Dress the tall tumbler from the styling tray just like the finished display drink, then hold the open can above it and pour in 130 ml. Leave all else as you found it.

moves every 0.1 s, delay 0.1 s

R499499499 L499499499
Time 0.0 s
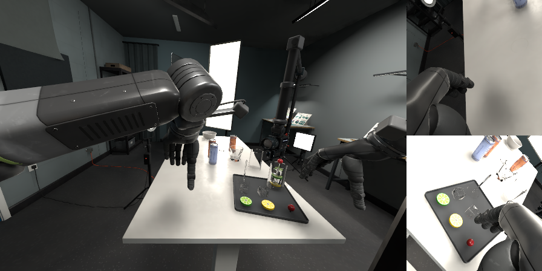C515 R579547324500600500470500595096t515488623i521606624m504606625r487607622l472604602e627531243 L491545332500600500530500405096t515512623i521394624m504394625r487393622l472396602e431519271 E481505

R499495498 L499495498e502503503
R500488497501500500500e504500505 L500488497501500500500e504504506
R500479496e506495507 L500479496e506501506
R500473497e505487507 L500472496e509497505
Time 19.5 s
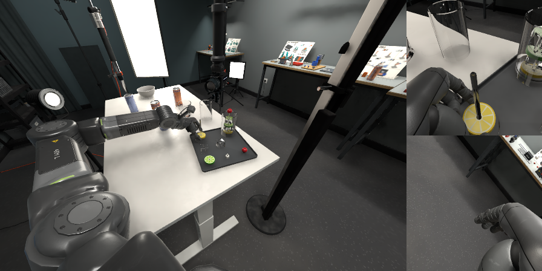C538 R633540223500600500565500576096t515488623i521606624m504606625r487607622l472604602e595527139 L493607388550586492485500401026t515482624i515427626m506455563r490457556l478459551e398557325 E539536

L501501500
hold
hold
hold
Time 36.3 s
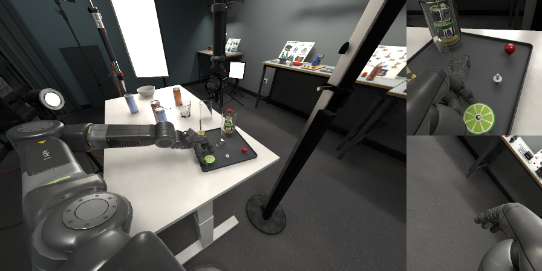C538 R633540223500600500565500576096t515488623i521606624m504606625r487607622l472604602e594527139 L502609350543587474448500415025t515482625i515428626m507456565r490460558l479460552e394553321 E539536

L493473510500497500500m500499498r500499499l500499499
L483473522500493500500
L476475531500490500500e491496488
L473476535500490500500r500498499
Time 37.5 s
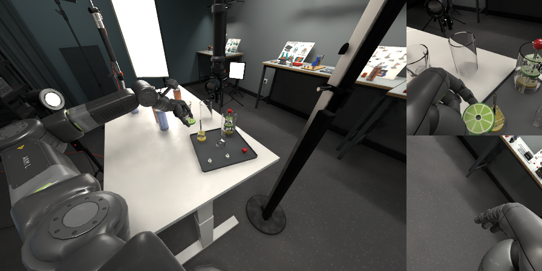C538 R633540223500600500565500576096t515488623i521606624m504606625r487607622l472604602e595528139 L483580385549586489480499402025t515482625i515428626m507455562r490457556l478458551e392552318 E539536

hold
hold
L500499499
L502500500
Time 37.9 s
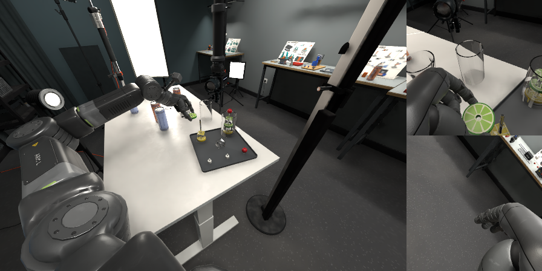C538 R633540223500600500565500576096t515488623i521606624m504606625r487607622l472604602e595528139 L484578390550586491484499401025t515482625i515428626m507455562r490457556l478458551e395553322 E539536

L513502498
L524504496
L526504496
L519503498
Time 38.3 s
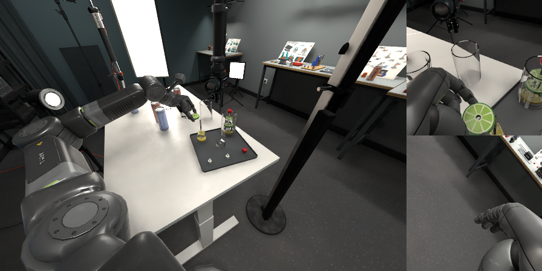C538 R633540223500600500565500576096t515488623i521606624m504606625r487607622l472604602e595528139 L488579389550586491484500401025t515482625i515428626m507455562r490457556l478458551e397554324 E539536

L510504499
L504506499
L500507500
L500508500
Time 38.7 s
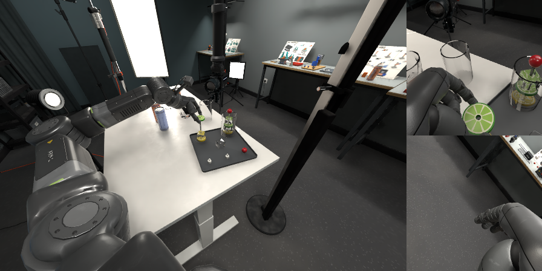C538 R633540223500600500565500576096t515488623i521606624m504606625r487607622l472604602e594528139 L493581388550586492484500401025t515482625i515428626m507455562r490457556l478458551e399555326 E539536

L500506500
hold
hold
L501514501
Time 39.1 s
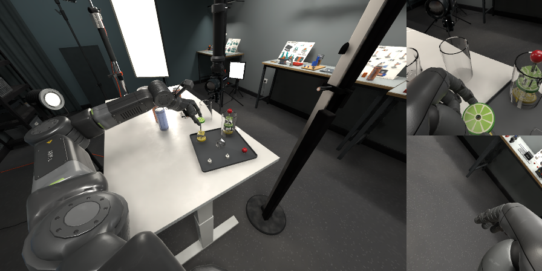C538 R633540223500600500565500576096t515488623i521606624m504606625r487607622l472604602e595528139 L493583388550586492484500401025t515482625i515428626m507455562r490457556l478458551e399555326 E539536

L501529501
L501539501
L501535501
L500526501
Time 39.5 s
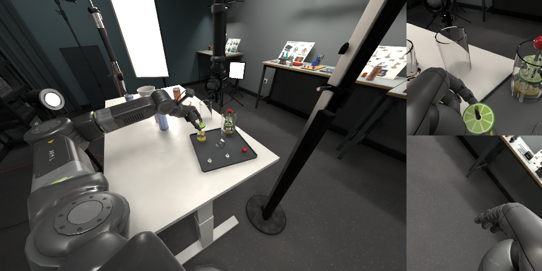C538 R633540223500600500565500576096t515488623i521606624m504606625r487607622l472604602e595528139 L493593388550586491484500401025t515482625i515428626m507455562r490457556l478458551e399556326 E539536

L500514501
L500505500
Lt502483497
hold
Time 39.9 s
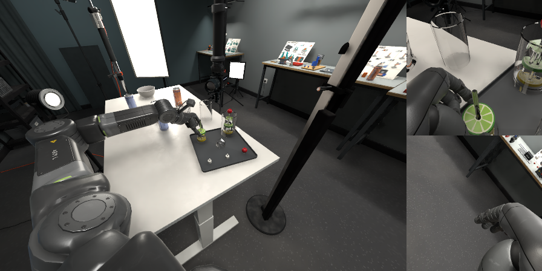C538 R633540223500600500565500576096t515488623i521606624m504606625r487607622l472604602e595528139 L493600388550586492484500401025t515482625i515428626m507455562r490457556l478458551e399557325 E539536

hold
Lt501491499i501508499
Lt499500500i500501500
Lt500501500i500499500
Lt500502500i500499500
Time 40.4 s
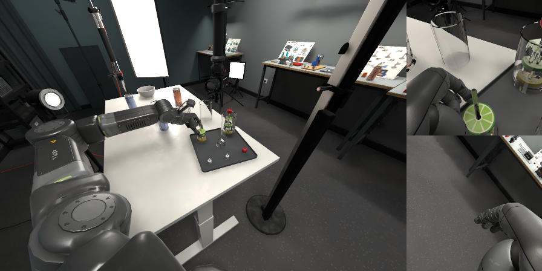C538 R633540223500600500565500576096t515488623i521606624m504606625r487607622l472604602e595528139 L493600388550586492484500401026t515482625i515427626m507455562r490457556l478458551e398557325 E539536

Lt500502500i500498500
Lt500502500i500498500
Lt500504500i500495500m500501504r500502504l500501503
Lt500501500m500501506r500501503
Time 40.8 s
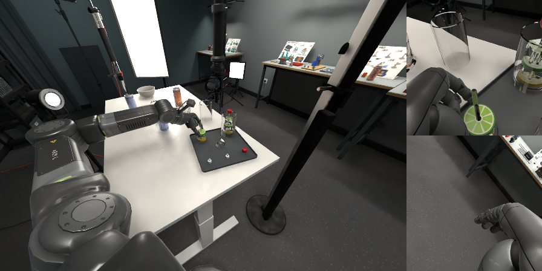C538 R633540223500600500565500576096t515488623i521606624m504606625r487607622l472604602e595528139 L493600388550586492484500401030t515485625i515425626m507455562r490457556l478458551e398557325 E539536

Lm500500506r500502507l501502506
Lm500500506r500501504
Lm500500506r500500504l500500503
Lr500500502l500500502
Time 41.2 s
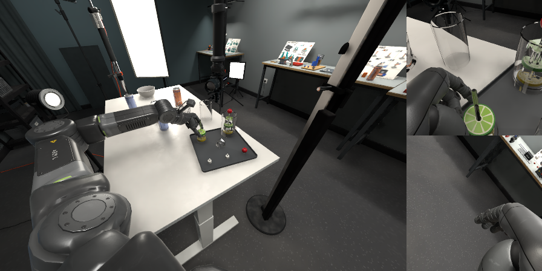C538 R633540223500600500565500576096t515488623i521606624m504606625r487607622l472604602e595528139 L493600388550586492484500401033t515486625i515421626m507456569r490459562l479461557e398557325 E539536

Lr500500502
hold
Lr500501501l501500501
L499498501t500501500i500499500r500501501
L492485501l500500501
L484471499500498500500t500497500i500503500r500500501
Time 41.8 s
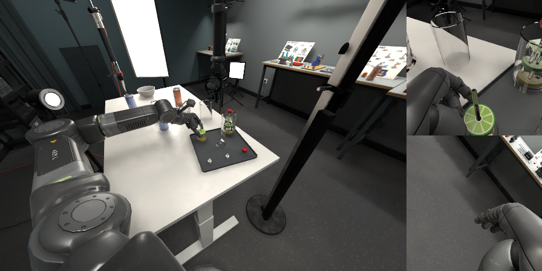C538 R633540223500600500565500576096t515488623i521606624m504606625r487607622l472604602e595528139 L493600388550586491484500401033t515486625i515420626m507456574r490460565l479461559e398556325 E539536

L480466487500493500500t500495499i500505499
L481469473500488501500t500498500i500502500
L486474465500484501500t500499500e484490479
L494481466500482500500i500499500e491496487
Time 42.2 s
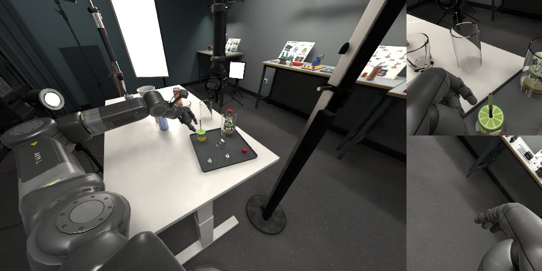C538 R633540223500600500565500576096t515488623i521606624m504606625r487607622l472604602e595528139 L486588383550587496493500400028t515483624i515424625m507456574r490460566l478461560e393552319 E539536

L509493473500481500500
L523503481500481501500
L537512488499481501500
L546518493499481500500
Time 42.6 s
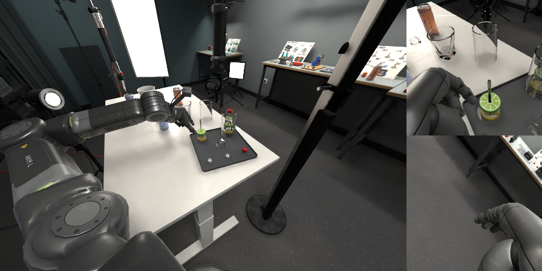C538 R633540223500600500565500576096t515488623i521606624m504606625r487607622l472604602e595527140 L487584372549587510519500402029t515483625i515423625m507456574r490460566l478461560e394552320 E539536

L550521495500481500500
L548520495500483500500e568529543
L531513496500489500500e546516525
L513505498
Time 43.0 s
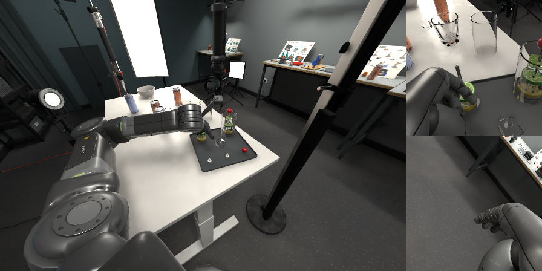C538 R633540223500600500565500576096t515488623i521606624m504606625r487607622l472604602e594527139 L505592369545587521543499410029t515483625i515423625m507456574r490460566l478461560e417564339 E539536

L501501500
hold
L499499500500500500500
L500500500
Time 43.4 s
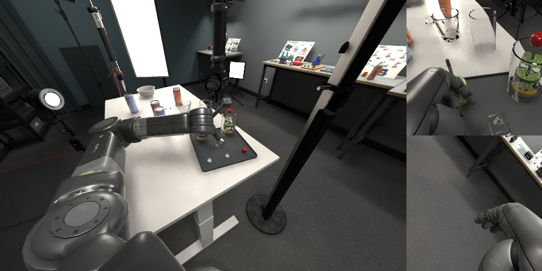C538 R633540223500600500565500576096t515488623i521606624m504606625r487607622l472604602e594527139 L508593369544587523547500412029t515483625i515423625m507456574r490460566l478461560e422566341 E539536

hold
L505509504
L512525509
L516534511
